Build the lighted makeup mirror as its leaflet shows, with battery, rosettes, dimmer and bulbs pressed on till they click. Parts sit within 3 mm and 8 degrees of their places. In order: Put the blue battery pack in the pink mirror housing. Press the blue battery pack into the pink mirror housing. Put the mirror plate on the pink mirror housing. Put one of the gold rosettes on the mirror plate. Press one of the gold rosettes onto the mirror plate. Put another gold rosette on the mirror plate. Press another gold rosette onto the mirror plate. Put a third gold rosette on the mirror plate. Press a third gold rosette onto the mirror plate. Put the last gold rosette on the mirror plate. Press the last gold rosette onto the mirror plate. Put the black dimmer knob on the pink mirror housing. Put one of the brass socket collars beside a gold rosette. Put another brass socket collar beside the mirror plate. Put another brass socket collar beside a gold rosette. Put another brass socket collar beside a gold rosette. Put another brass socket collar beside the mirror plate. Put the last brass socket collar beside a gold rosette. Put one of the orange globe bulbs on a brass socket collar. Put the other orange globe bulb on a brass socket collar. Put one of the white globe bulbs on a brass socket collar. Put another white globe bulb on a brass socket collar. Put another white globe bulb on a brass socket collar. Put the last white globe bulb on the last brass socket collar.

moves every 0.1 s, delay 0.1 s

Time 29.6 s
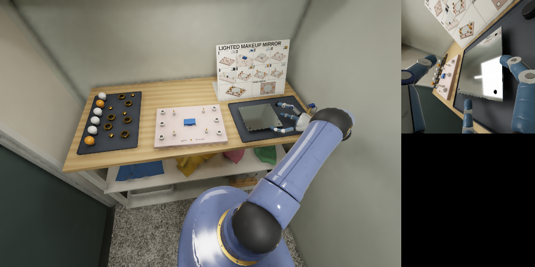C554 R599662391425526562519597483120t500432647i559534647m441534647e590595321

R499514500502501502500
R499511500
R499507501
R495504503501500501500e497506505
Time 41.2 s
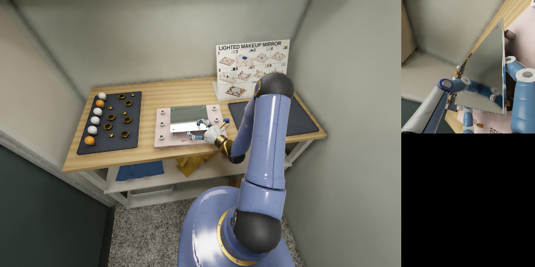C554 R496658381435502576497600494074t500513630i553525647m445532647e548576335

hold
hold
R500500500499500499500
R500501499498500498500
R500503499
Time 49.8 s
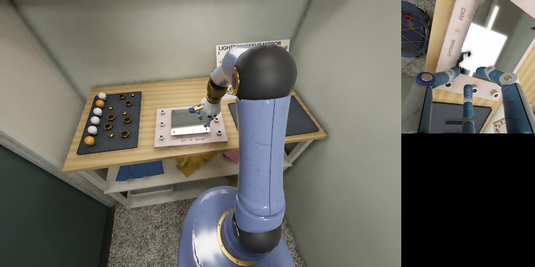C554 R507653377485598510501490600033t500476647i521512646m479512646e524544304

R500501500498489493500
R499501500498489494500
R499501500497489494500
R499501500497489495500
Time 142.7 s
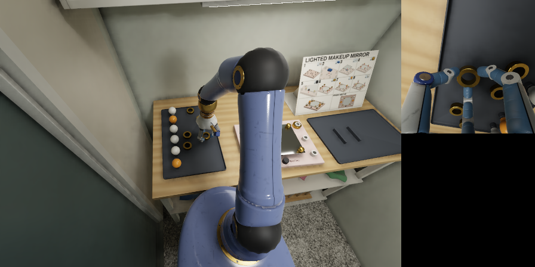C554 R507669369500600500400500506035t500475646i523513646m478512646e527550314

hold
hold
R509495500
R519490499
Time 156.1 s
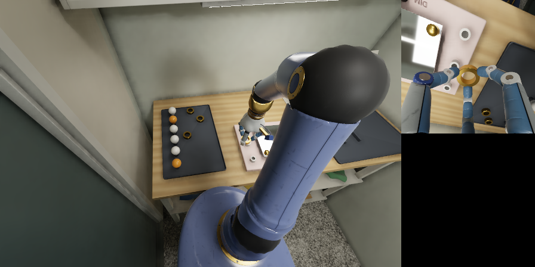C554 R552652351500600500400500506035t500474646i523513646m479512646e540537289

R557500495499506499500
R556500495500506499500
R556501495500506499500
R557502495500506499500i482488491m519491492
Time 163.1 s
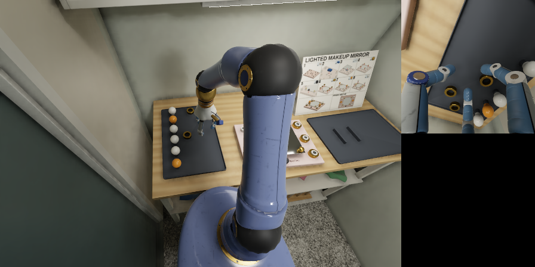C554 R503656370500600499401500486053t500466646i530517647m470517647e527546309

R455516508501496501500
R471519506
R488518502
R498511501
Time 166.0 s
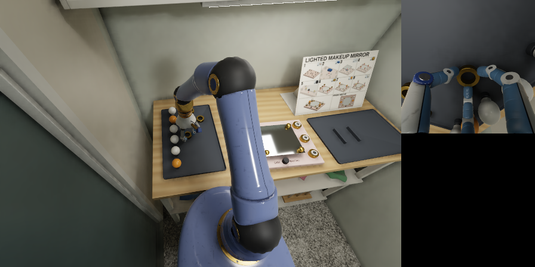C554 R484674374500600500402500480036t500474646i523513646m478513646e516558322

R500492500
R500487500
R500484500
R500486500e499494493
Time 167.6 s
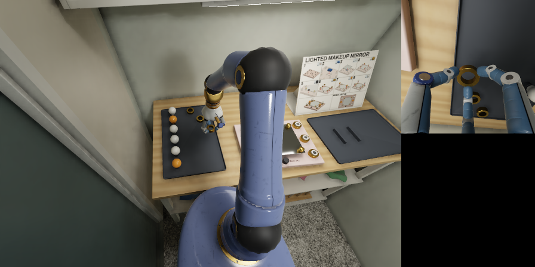C554 R516663376500600500403500524036t500474646i523513646m478513646e528550314

R553492504500520500500
R552492504500519499500
R552493504500518499500
R551496504500516500500
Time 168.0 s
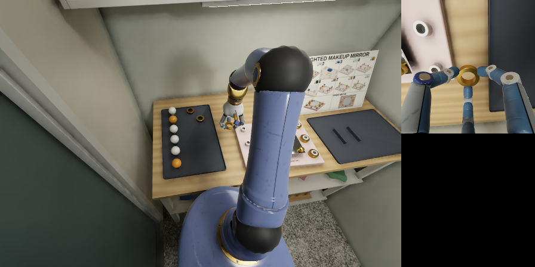C554 R538659377500600500414500551036t500474646i523513646m478513646e535548312

R546501504500514500500
R530509503500509499500
R513514501500505499500
R502511500
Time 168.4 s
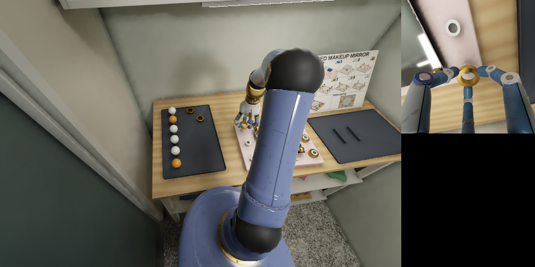C554 R554661379500600499424500565036t500474646i523513646m478513646e542550314

hold
hold
hold
R500503500
R500506500
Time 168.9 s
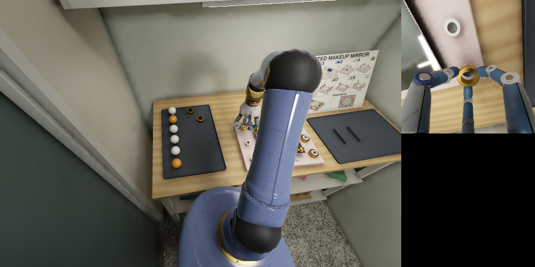C554 R555663379501600499425501566036t500474646i523513646m478513646e542551315

R500508500t500514494m517489491
R500508500
R500505500
R500502500
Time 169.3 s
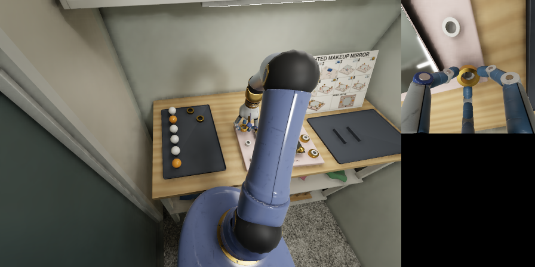C554 R555666379501600499425501566036t500474646i523513646m478512646e542552317

hold
hold
R500504500
R500508500
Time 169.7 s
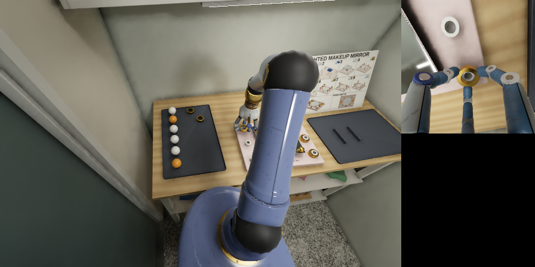C554 R555667379501600500425501566036t500474646i523513646m477512646e542552317

R500508500m517491492
R500506500
R500503500
hold
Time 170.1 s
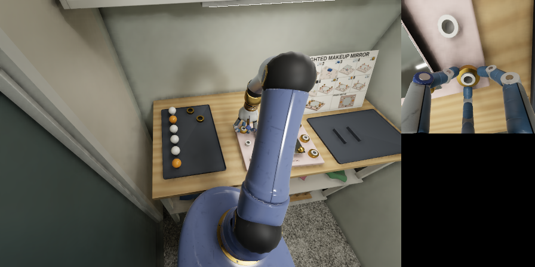C554 R555670379500600500425501566036t500474646i523513646m478513646e542554318

hold
R500501500t500507497i490494496m509495496
Rt500501500i499500500m501500500
Rt500499500i501500500m499500500
Rt500499500i501501500m499501500
Rt500498500i501501500m499501500
Rt500498500i502501500m498501500
Rt500494500i505503500m495503500
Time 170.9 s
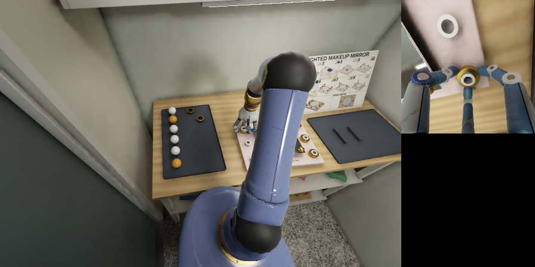C554 R555670379500600499425501566042t500471646i525515647m475514646e543554319

R500500500t500495500
hold
hold
R500495500
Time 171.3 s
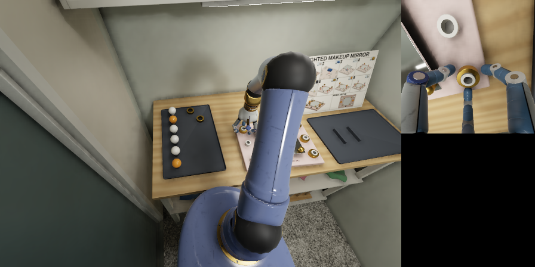C554 R555671379500600499425501566052t500466646i530517647m471517646e543554319

R499486500
R489480504
R472480511
R458485517
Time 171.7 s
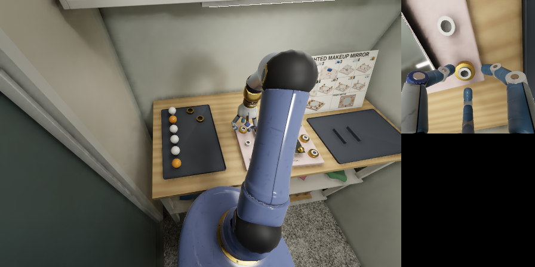C554 R551664380501600500425501566052t500466646i530517647m471517646e541552317

R451492520
R448495522
R447496522500500501500
R447498521
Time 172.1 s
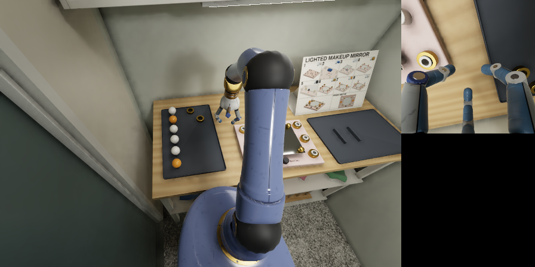C554 R531661389501600499425501566052t500466646i530517647m471517646e533554319

R448498521
R449500521
R451503520
R462509515
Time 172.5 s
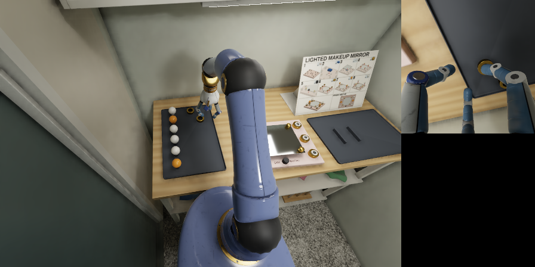C554 R508661398500600499425501566052t500466646i530517647m471517646e523561326

R480515508
R493515503
hold
hold
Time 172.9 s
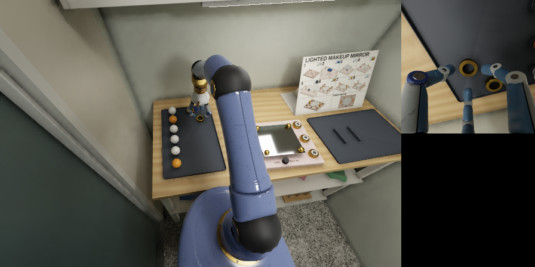C554 R500666401500600499425501566052t500466646i530517647m471517646e518568330

hold
hold
R500508500
R500517501
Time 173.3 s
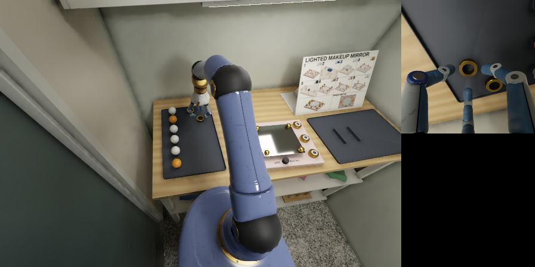C554 R500666401500600500425500566052t500466646i530517647m471517646e518568330

R500520501
R500517500
R500510499
hold
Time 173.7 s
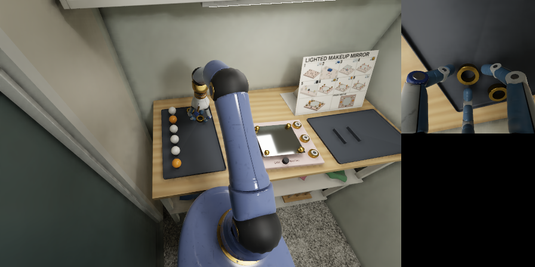C554 R500674401500600499425501566052t500466646i530517647m471517646e517571332

hold
hold
Rt500504500i496497500m504498500
hold
Rt500504500i496497500
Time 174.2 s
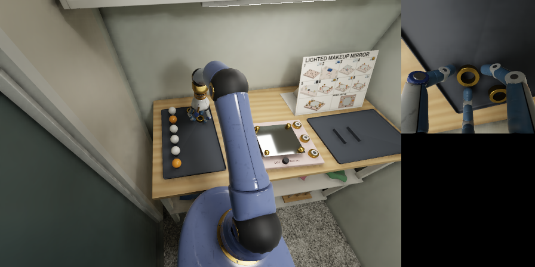C554 R500674401500600500425500566048t500468646i528516647m472516646e517571333

Rt500504500i496498500m504498500
Rt500504500i496498500m504498500
Rt500504500i496498500
Rt500504500i496498500m504498500
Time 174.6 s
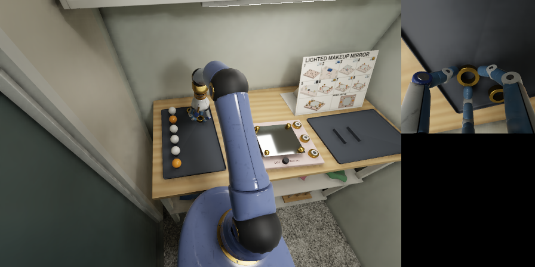C554 R500674401500600500425500566039t500473646i524514647m476514646e517571333

Rt500503499i495497498m504497498
Rt500508497i488493495m511493495
Rt500514494i481489490m518490491
Rm519490491
Rt500514494
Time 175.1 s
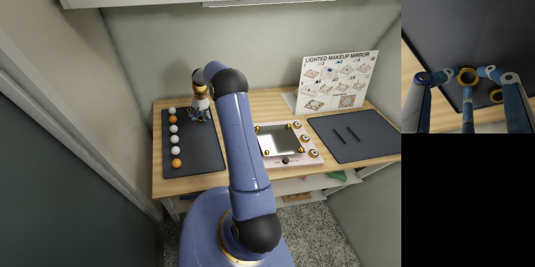C554 R500674401500600500425500566035t500474646i522513646m478512646e517571333

R501497500
R501493500
R500487500
R499483500
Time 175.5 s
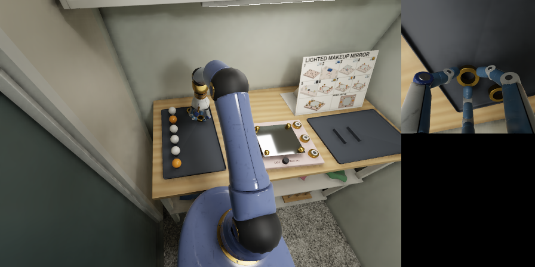C554 R501673401500600500425500566035t500474646i522513646m478512646e517571332

R500486500
R500493500
hold
hold
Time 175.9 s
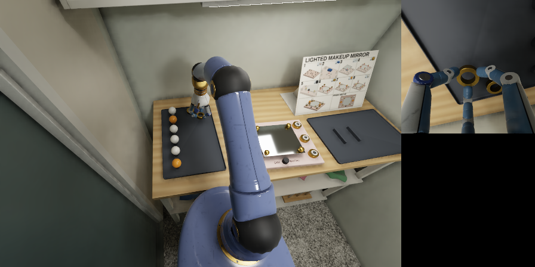C554 R501668401500600500425500566035t500474646i522513646m478512646e518568331

hold
R507499494
R516497488
R526494480
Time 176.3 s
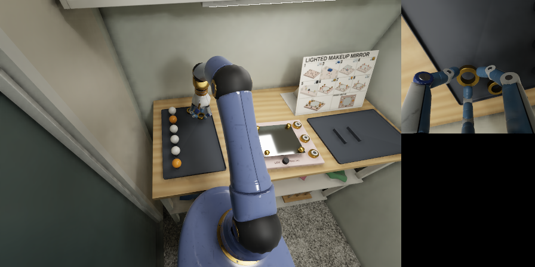C554 R503667400500600500425500566035t500474646i522513646m478512646e518568330

R534493474
R540491470e516473478
R542491468
R542491467
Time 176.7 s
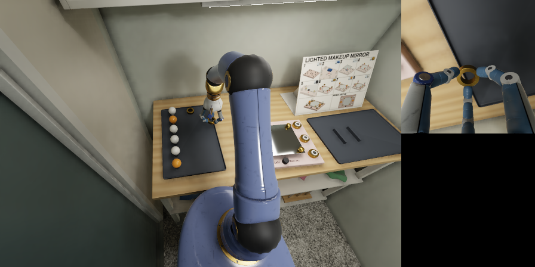C554 R517665389500600500425500566035t500474646i522513646m478512646e525558323

R542491467
R543491467
R543491467
R543492468
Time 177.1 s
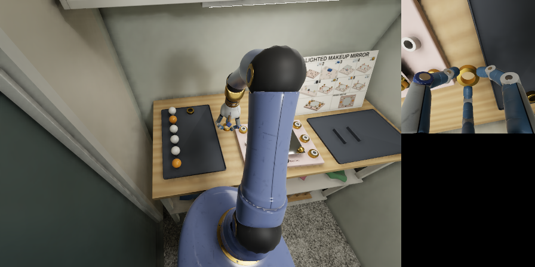C554 R535661374500600500425499566035t500474646i522513646m478512646e532548312

R543493468
R540496469
R536500472
R523509482
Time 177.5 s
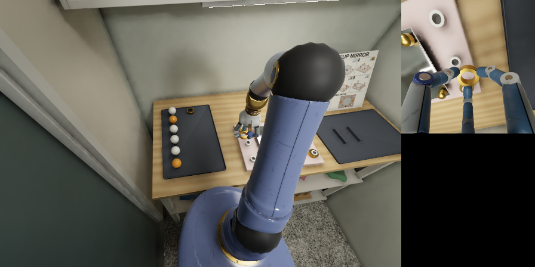C554 R552659361499600500425500566035t500474646i522513646m478512646e539542302

R510515492
R502511499
R501503500
hold
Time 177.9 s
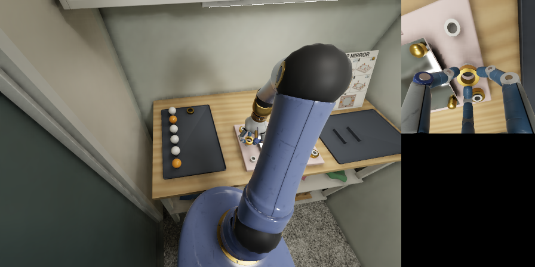C554 R556663357500600499425500566035t500474646i522513646m478512646e542542302

R500500500
hold
Ri483489492
R500500500
R500503500
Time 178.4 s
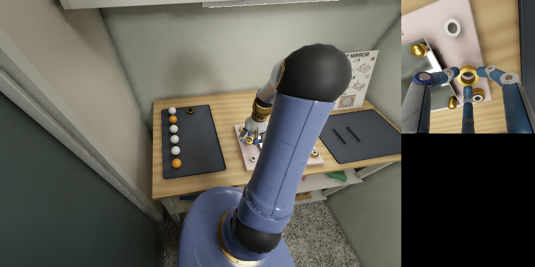C554 R557663357500600499425500566035t500474646i522513646m478512646e542543302

R500506500
R500507500
R500507500
R500505500
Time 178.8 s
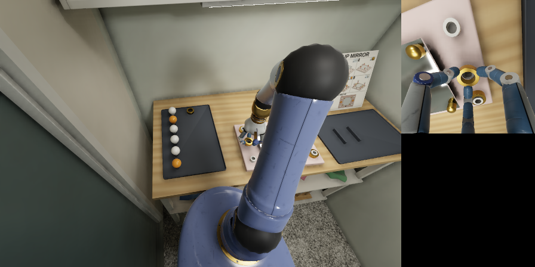C554 R557666357500600499425500566035t500474646i522512646m478513646e542543304

hold
hold
hold
R500504500
R500508500
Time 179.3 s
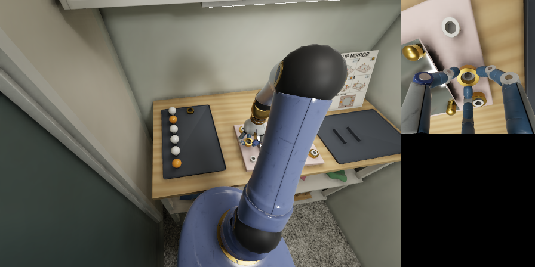C554 R557667357500600499425500566035t500474646i522512646m478513646e542544305

R500509500
R500506500
R500503500
hold
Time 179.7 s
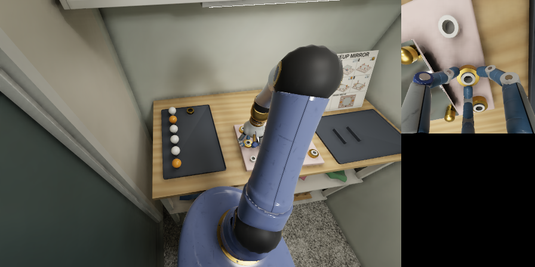C554 R557670357500600499425500566035t500474646i522512646m478513646e543545307

hold
Rt500507497i491494496m509495496
Rt500500501i499500500m501500500
Rt500499500i501500500m499500500
Rt500499500i501501500m499501500
Rt500498499i501501500m498501500
Rt500498500i502501500m498501500
Rt500494500i506503500m495503500
Ri505503500
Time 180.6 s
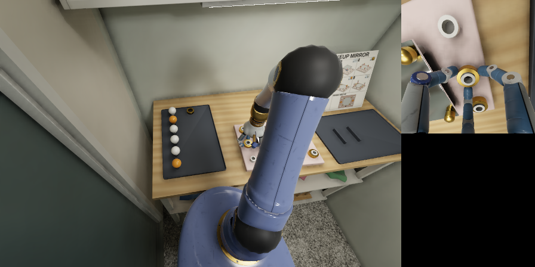C554 R557670357500600499425500566042t500471646i525514646m475514646e543545307

Rm496502500
hold
R500495500
R499487500500501499500
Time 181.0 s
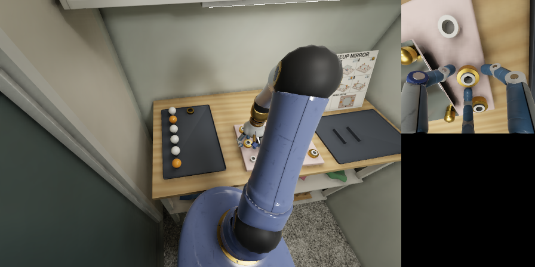C554 R556670357500600499425500566052t500466646i530517647m471517646e543545307

R491481507500503500500
R478481518500505500500
R467486528500508500500
R460492533501509500500
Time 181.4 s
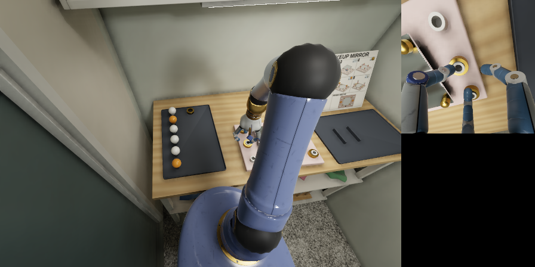C554 R550663362500600500428501570052t500466646i530517647m470517646e540544305

R458497535501510500500
R458498536501511501500
R458499535501512501500
R457499535501512501500
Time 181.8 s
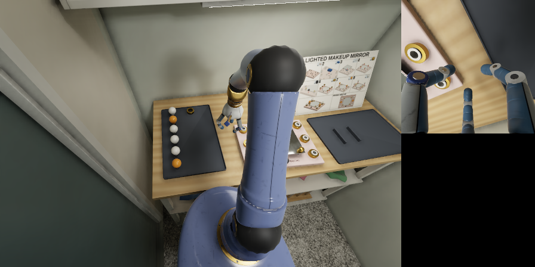C554 R533661377500600500440500580052t500466646i530517647m470517646e532548312

R457499535501512501500
R458498535502512501500
R459498535502512500500
R459499534501512500500
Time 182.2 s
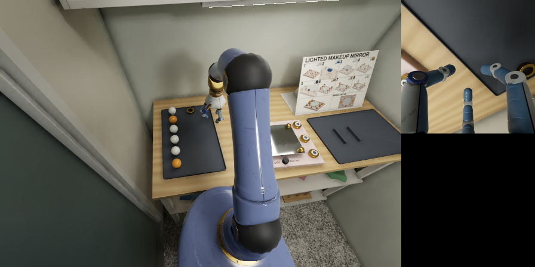C554 R515661393500600501456499590052t500466646i530517647m470517646e523556321

R458499535501512501500
R457499535502511501500
R459501534502509501500
R461505533502509501500
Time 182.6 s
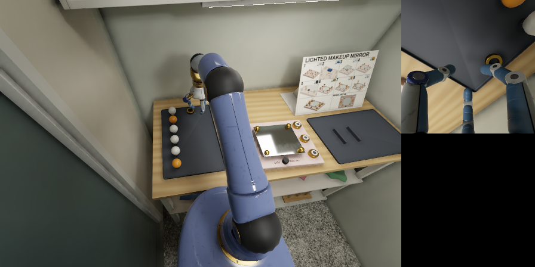C554 R497660408500600502472498596052t500466646i530517647m470517646e513569330

R470511526501507501500
R484517514501504501500
R496515505
hold
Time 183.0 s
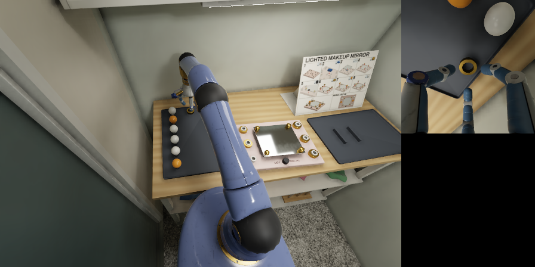C554 R487665416500600502480498598052t500466646i530517647m470517646e507586337

R501501500
hold
hold
R500508500
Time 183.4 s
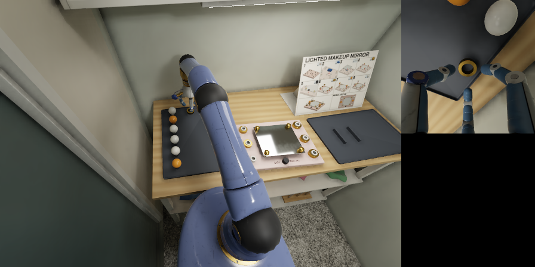C554 R487666417500600503480497598052t500466646i530517647m470517646e507586338

R500517500
R500520501
R500517500
R500511500
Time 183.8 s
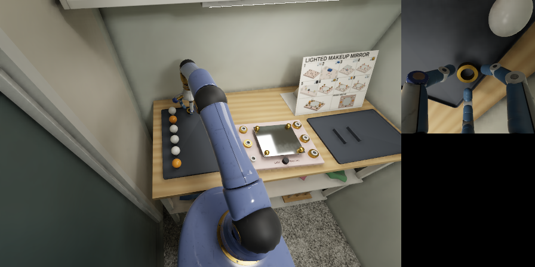C554 R487673417500600503480497598052t500466646i530517647m470517646e507588339

hold
hold
hold
Rt500504500i496498500m504498500
hold
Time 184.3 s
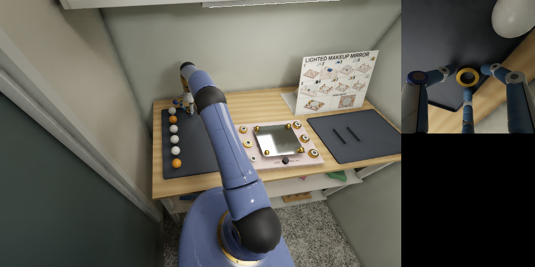C554 R487675417500600503480497598052t500466646i530517647m470517646e507590339

Ri496498500
Rt500503500i496498500m504498500
Rt500503500i496498500
Rt500503500i496498500m503498500
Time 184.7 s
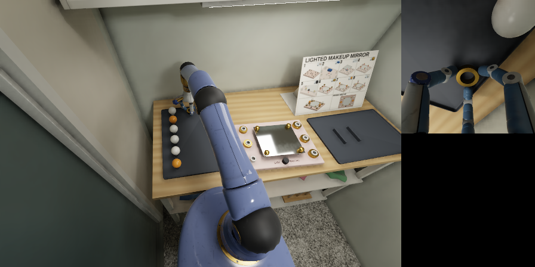C554 R487675417500600503480497598041t500471646i525514647m475514646e507590339

Rt500504500i496498500m503498500
Rt500499501i500499500m504498501
Rt500504499i493496497m506497498
Rt500510496i486492493m513493494
R500497500t500511496
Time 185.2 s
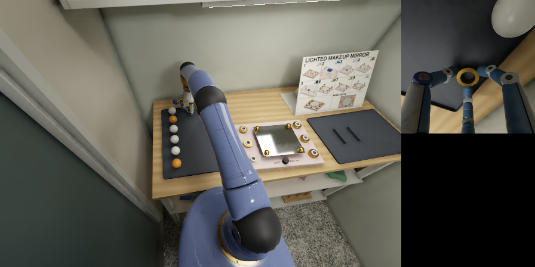C554 R487675417500600503480497598038t500472647i523513647m478513647e507590339

R500492500
R500487499i487493495
R500484499m511493495
R500486500
